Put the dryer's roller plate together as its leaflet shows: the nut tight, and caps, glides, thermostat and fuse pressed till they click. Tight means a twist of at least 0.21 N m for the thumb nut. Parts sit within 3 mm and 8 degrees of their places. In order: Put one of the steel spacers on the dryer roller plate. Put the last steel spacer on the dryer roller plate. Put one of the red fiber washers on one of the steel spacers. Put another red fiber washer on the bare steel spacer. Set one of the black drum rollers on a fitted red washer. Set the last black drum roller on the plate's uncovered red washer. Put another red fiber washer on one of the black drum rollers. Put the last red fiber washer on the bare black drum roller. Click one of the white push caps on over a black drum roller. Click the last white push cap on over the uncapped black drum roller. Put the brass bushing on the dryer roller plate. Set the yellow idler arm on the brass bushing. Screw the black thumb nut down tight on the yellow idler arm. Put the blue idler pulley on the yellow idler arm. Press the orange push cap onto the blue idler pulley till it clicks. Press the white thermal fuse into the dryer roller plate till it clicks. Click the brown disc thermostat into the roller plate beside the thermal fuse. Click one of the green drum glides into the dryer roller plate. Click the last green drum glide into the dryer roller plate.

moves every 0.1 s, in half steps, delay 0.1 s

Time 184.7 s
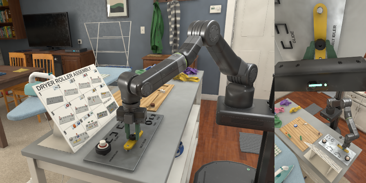C519 R492615433500600500593500463027e568518470

R502498502500522500500
hold
R502498502500492500500
R502498502498454500500
R502498502498414500500
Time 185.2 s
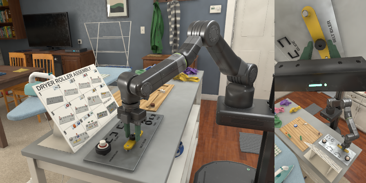C519 R492615433500600501581500441039e568518470

R502498502500398500500
R502498500500396502500
R502498500500394500500
R504496502500394500500
R502498502500396500500
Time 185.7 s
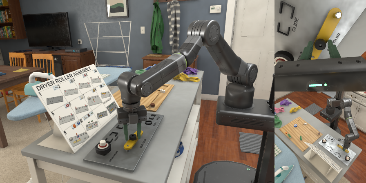C519 R492615433500600500596500529039e568518470

R502498502500396500500
R502498502500394500500
R502498502500394500500
R502498502500394500500
R502498502500396500500
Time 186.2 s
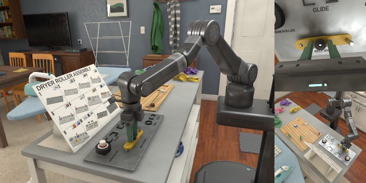C519 R492615433500600500526500596039e568517470

R502498502500396500500
R502498500500394500500
R502498500500394500500
R504498502500396500500
R502498502500396500500
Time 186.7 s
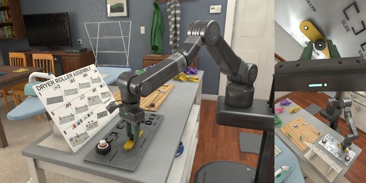C519 R492615434500600500432500574039e568518470

R502498500500394502500
R502498500500394502500
R502496502500394500500
R502498502500396500500
R502498502500396500500
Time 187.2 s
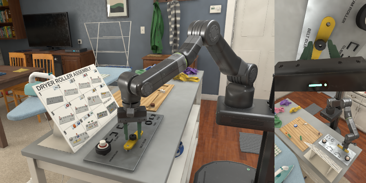C519 R492615434500600500402500482039e568517470

R502498500500394500500
R502498500500394500500
R502498502500396500500
R502496502500396500500
R502498502500394500500
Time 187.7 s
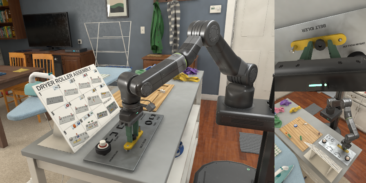C519 R492615433500600500463500407039e568518470

R502498502500402500500
R502498502500440500500
R502498500498480500500
hold
R502498502500500502461
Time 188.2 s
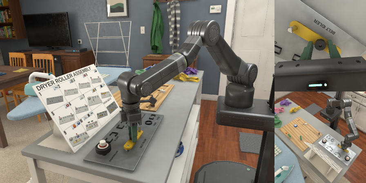C519 R492615433500600500529500404039e568518470

hold
R504496502500500500500
hold
R502498500
hold
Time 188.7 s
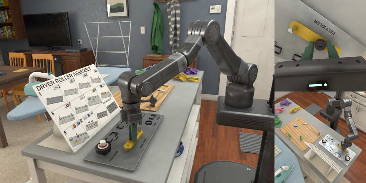C519 R492615433500600500529500404029e568517470

hold
hold
R502498500500546500500
R500498500500590500500
R500500500500604500500
R500500502500604502500
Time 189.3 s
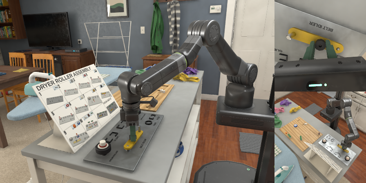C519 R492615433500600500496500400028e568517470

R502500502500606502500
R502500500500606500500
R502500500500606500500
R502500500500604500500
R502500500498604500500
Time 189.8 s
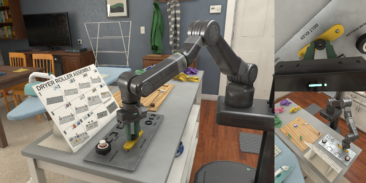C519 R492615434500600500413500450027e568518470

R502500500500606500500
R502500500500606500500
R502500500500606500500
R502500500500606500500
R502500500500604502500
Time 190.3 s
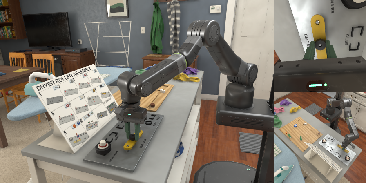C519 R492615434500600500412500547027e568518470

R502500500500604502500
R502500500500606502500
R502500500500606502500
R502500500500606502500
R502498502500606502500
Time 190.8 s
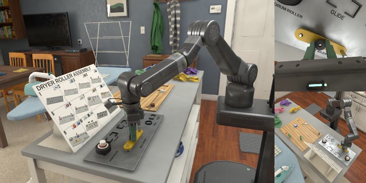C519 R492615433500600500493500600027e568518470

R502498502500604502500
R502498502500604502500
R502500502500606500500
R502500500500606500500
R502500500500606500500
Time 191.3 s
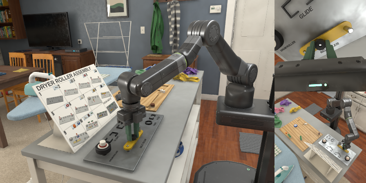C519 R492615433500600500580500559027e568517470

R502500500500606500500
R502500500500604500500
R502500500500604500500
R502500502500598500515
R502500502500562500512
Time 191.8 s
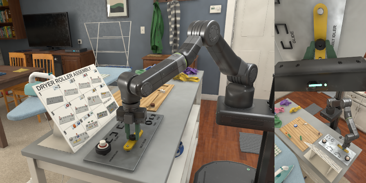C519 R492615433500600500593500464027e568518470

hold
hold
R502498500500492500500
R502496500500456500500
R502496502500416500500
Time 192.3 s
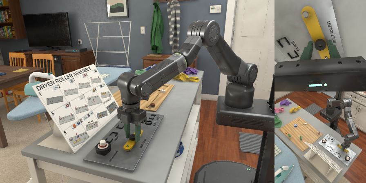C519 R492616433500600500581500442039e568518470

R502498502500398500500
R502498502500394500500
R502498500500394500500
R502498500500394500500
R502498502500394500500
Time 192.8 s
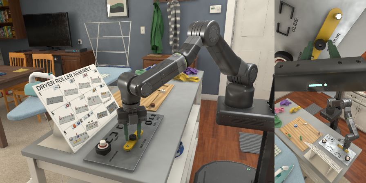C519 R492616433500600501596500529039e568518470

R502496502498396500500
R502496502498396500500
R502498502500394500500
R502498502500394500500
R502498502500396500500
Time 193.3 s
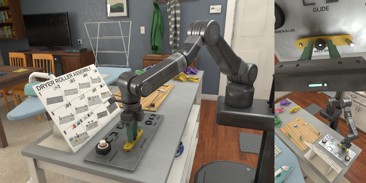C519 R492615433500600500526500597039e568517470

R502498502500396502500
R502498500500394502500
R502498500500394500500
R502498502502394500500
R502498502500396500500
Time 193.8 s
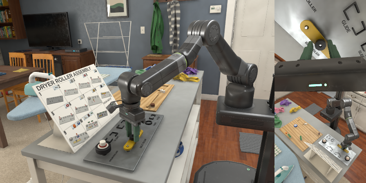C519 R492615433500600500432500573039e568517470

R504498500500396500500
R502498502500394500500
R502498502500394500500
R502498502500396500500
R502498500500396502500
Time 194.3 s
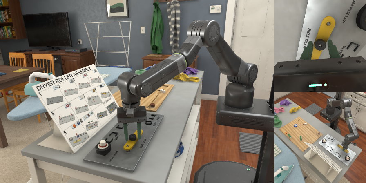C519 R492615434500600500402500482039e568518470

R502498500500394502500
R502498502500394500500
R502498502500394500500
R502498502500396500500
R502498500500396500500
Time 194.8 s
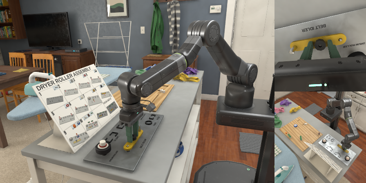C519 R492616434500600500463500407039e568518470

R502498500500402500500
R502498502500440500500
R502498502500480500500
hold
R502498502500500500461
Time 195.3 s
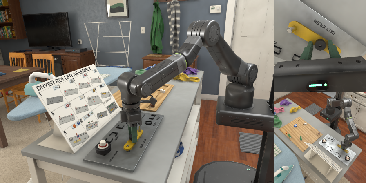C519 R492616433500600500529500404039e568518470

hold
hold
hold
hold
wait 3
R502498500500544500500
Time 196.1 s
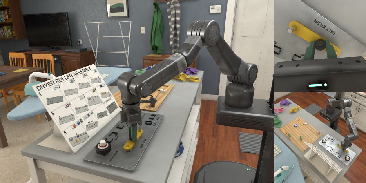C519 R492616433500600500529500404028e568518470

R502498500500590502500
R502498500500604502500
R502498500500604500500
R502498502500606500500
R502496502500606500500
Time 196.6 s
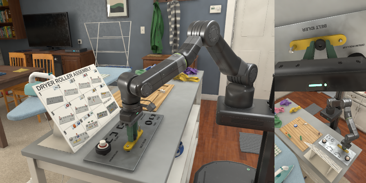C519 R492616434500600500449500414028e568518470

R504496502500604500500
R504496500500604500500
R504496500500606500500
R502496500500606500500
R502496500500606500500
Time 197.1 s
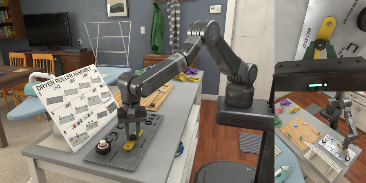C519 R492616434500600500400500498028e568518470

R502498500500606500500
R502498500500604500500
R502498500500604500500
R502498500500606502500
R502498502500602502500
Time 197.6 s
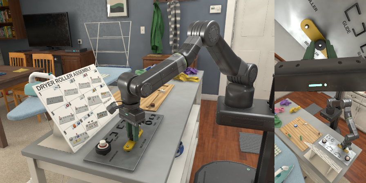C519 R492616434500600500445500583028e568518470

R502496502500588500500
R502496502500572500500
R502496500500558500500
R502496500500548500500
R502496500500536502500
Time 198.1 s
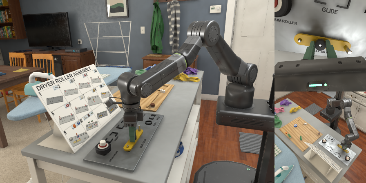C519 R492616433500600501514499599028e568518470

R502496500500528502500
R502496500500526500500
R502496502500526500500
R502496502500526500500
R502496502500526500500
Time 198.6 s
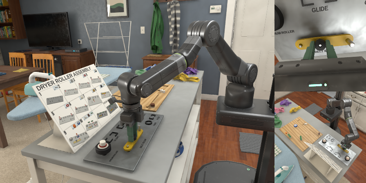C519 R492616433500600501541499591028e568518470

R502496500500526502500
R502496500500526502500
R502496500498526500500
R502496500498526500500
R502496502500526500500
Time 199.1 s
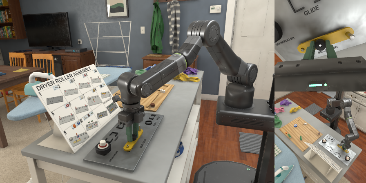C519 R492616433500600500562500578028e568518470

R504496500500524500500
R504496500500524500500
R504496500500526500500
R502496500500526500500
R502496500500526500500
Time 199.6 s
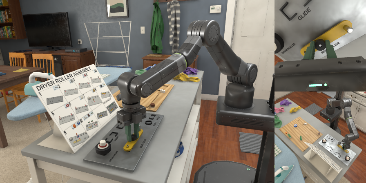C519 R492616433500600500579500561027e568517470

R502496500500526500500
R502496500500526500500
R502496500500526500500
R502496500500526500500
R502496500500526500500
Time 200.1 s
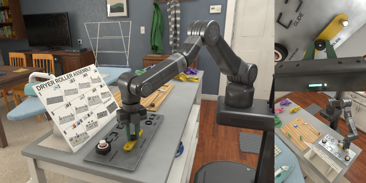C519 R492616433500600500592500539027e568518470

R502496500500526500500
R502498500500526500500
R502498500500526500500
R502498500500520500500
R502498500500512500500
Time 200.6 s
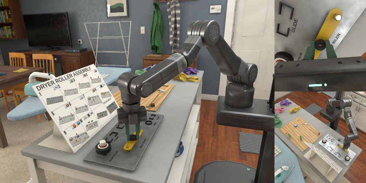C519 R492616433500600500599500517027e568518470

R502498500500510500500
R502498500500510500500
R502498500500510500500
R502498500500510500500
R502498502500498500500
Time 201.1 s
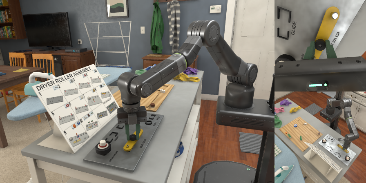C519 R492616433500600500600500508027e568518470

hold
hold
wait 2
R502498502500504500500
R502498502500510500500
hold
